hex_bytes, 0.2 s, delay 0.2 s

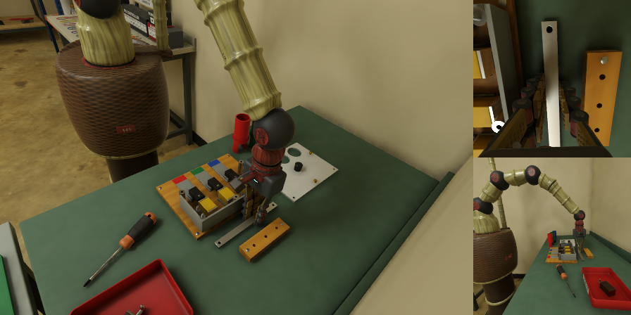R 96 561 428, -1 100 0, 66 0 -75, 17. Base. Camera 581, 6 64 76, 100 -9 0

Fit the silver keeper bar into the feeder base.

8027BB6048067F37FEE98800800800
